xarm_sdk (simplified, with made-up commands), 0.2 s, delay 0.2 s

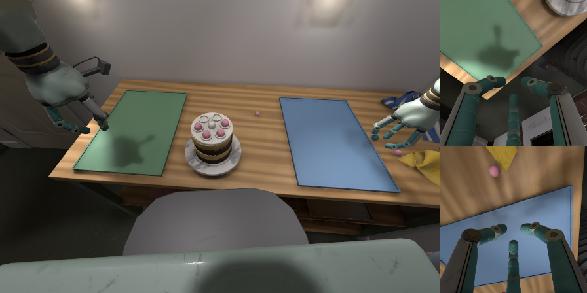R 403 -573 89, 0 1 -100, -57 82 1, 29, tips 0 -22 146, 20 11 146, -19 11 147. L 402 300 213, 0 0 -100, -35 -94 0, 32, tips 0 24 147, 21 -12 146, -21 -12 147. Base. Camera 97 -5 512, 58 -3 -81, -5 -100 0
right.set_servo_cartesian([402.6, -573.3, 89.3, 179.7, 0.2, -145.0])
right.set_gripper_position(171)
right.move_thumb(0.0, -22.1, 146.3)
right.move_index(19.5, 11.2, 146.2)
right.move_middle(-19.4, 11.0, 146.7)
left.set_servo_cartesian([401.6, 299.9, 213.3, -179.8, -0.1, -20.5])
left.set_gripper_position(192)
left.move_thumb(0.0, 24.1, 146.9)
left.move_index(20.7, -11.9, 146.2)
left.move_middle(-21.0, -11.8, 147.0)
base.move(0.0, 0.0, 0.0)

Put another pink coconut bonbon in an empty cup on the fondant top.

right.set_servo_cartesian([394.7, -672.6, 60.6, 180.2, 0.0, -145.1])
right.set_gripper_position(170)
right.move_thumb(0.0, -21.3, 146.4)
right.move_index(19.0, 11.1, 146.1)
right.move_middle(-18.7, 10.4, 146.7)
left.set_servo_cartesian([401.4, 299.7, 213.4, -179.8, -0.1, -20.5])
left.set_gripper_position(189)
left.move_index(20.1, -12.0, 146.1)
left.move_middle(-20.9, -11.6, 147.1)
